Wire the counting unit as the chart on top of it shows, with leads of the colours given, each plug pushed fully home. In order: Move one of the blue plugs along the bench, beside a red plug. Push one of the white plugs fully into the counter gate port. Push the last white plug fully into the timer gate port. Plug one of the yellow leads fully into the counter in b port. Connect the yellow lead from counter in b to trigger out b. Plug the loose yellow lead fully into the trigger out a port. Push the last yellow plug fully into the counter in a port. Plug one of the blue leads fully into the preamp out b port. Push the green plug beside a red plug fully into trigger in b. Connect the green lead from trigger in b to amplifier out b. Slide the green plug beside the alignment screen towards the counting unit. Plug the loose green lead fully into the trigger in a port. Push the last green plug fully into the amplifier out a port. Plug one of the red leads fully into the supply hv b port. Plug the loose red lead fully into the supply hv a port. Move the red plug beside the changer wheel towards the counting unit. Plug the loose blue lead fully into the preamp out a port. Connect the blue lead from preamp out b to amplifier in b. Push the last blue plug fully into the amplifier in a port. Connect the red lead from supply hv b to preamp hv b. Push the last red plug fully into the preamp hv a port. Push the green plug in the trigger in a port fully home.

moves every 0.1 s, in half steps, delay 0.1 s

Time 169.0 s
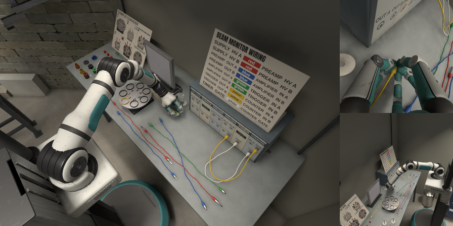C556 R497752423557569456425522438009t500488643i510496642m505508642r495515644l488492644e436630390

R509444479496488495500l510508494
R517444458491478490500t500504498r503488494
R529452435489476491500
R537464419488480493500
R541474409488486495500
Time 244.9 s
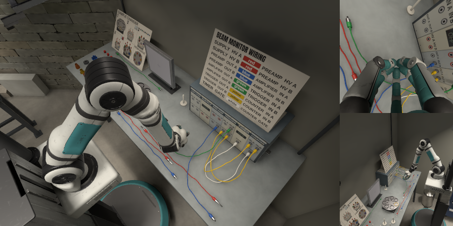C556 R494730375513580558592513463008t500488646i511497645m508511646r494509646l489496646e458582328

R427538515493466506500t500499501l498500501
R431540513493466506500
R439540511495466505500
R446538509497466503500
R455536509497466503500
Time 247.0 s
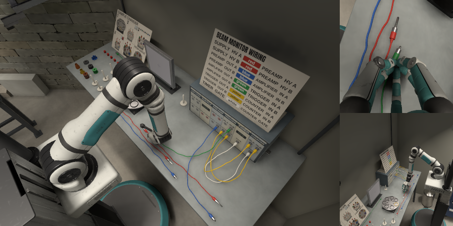C556 R461758390476585547597516520011t500487647i512496647m508511647r493511647l487496647e466603353

R528502502500492500500
R535500507500492500500
R535500507500492500500
R535500507500490500500l497501501
R535500507500490500500
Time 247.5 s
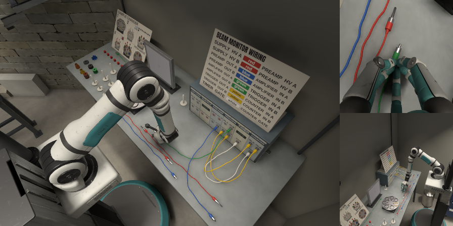C556 R469759392472585546595517527011t500487647i512496647m508511647r493511647l489495646e469606351

R535500507499492498500l497502501
R531500506499492498500l496502502
R519500501
R508500498
Rl495502502
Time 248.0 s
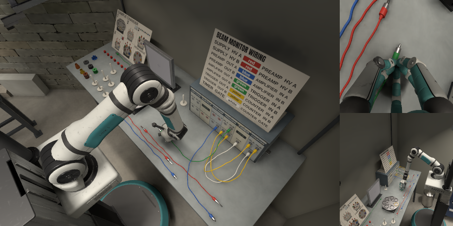C556 R476759393470585543593517533011t500487647i512496647m508511647r493511647l489495646e470608351

hold
hold
Rl494502502
hold
Rl494503503
Rl493503503
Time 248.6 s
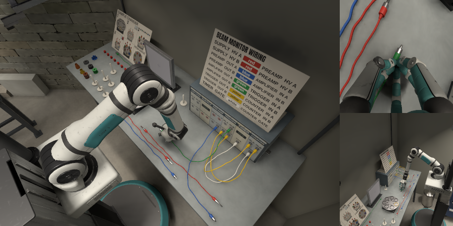C556 R476759393470585543593516533011t500487647i512496647m508511647r493511647l489496646e470608351

hold
R499490498
R499478496t500499500i501499500r499501500l492502503
R499458496t500495499i505498500m502503499r497503499l490500502
R498444492502498501500t500499499i501499500m500500499r499500499l500498499
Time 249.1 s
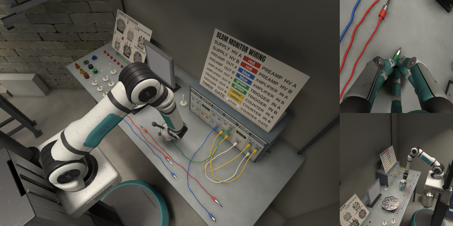C556 R476756393470585543593516533011t500486647i512496647m508511647r492511647l483498648e469606350

R502454479509496508500t500497500i504499500m502503500r498503500l501497498
R510476464515492515500t500495500i506498500m504505500r497505500l499496498
R523496456519492515500t500491500i509497500m506508500r495508500l495496499
R532508458521492515500t500489500i511496500m507509500r493509500l491496500
R525514472518490513500t500491500i509497500m506508500r494508500l491497500
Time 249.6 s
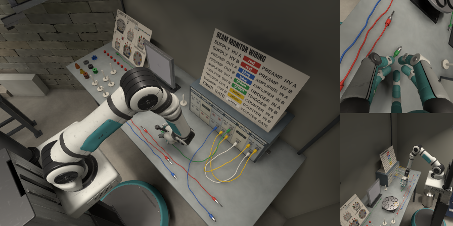C556 R480748385459575552589521541030t500477646i522493646m514518646r487518646l478493647e474606339

R515516485513490509500
R505510495505494505500
R499502498502498501500
hold
hold
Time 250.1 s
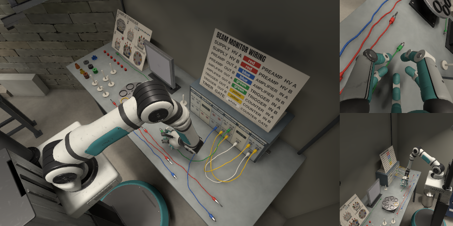C556 R482751383453569555586522546042t500471646i527491646m517523646r483523646l472491647e478611337

hold
hold
hold
hold
hold
R484500517500508500500
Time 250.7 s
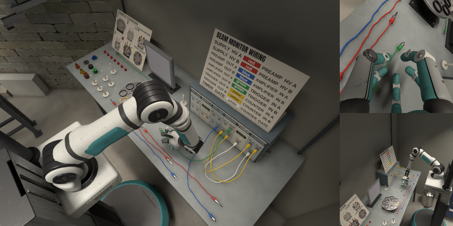C556 R482751383453569555586522546042t500471646i527491646m517524646r483524646l472491647e478611337

R468502534500516500500
R460502541500518500500
R460502541500518500500
R459502539500518500500
R462504536500516500500
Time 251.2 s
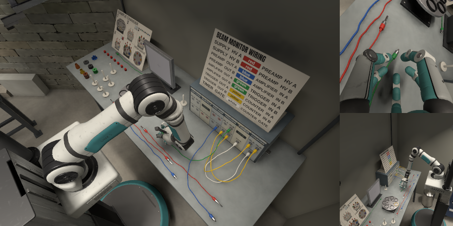C556 R474751392460569560591522535042t500471646i527491646m517524646r483524646l472491647e475610343

R474510526500510500500
R486516516
R494518508
R498516501
R499510498
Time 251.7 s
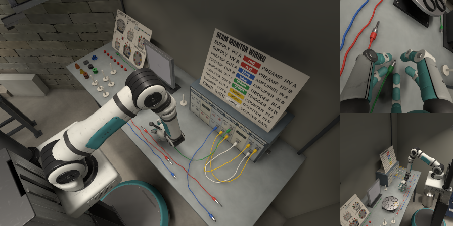C556 R468756399464570562593523528042t500471646i527491646m517524646r483524646l472491647e473613349

R499504496t500501500i499500500m499499500l502500500
R498504499t500505500i496501500m497496500r502497500l504502500
R498506499t500508500i493503500m495494500r504494500l507503500
R499506498t500511500i490504500m494492500r505492501l509503500
R499508498t500505500i491503500r504492501l505502501
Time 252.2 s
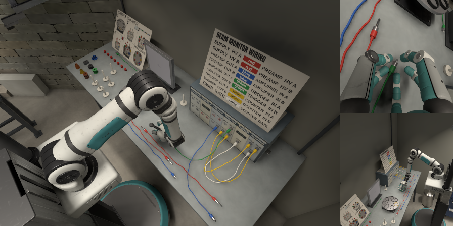C556 R468757399465570563593522528035t500475646i525492646m515521646r486521645l477492646e473614350

Rt500505500i495501500r498501501l498500501
Rt500501500i499500500m499499500r498499500l499502500
Rt500504498i496501497m497496497r500496497l503504497
Rr501495498l504504498
R499498498t500504497i494502496m497495496r502493497l506504497
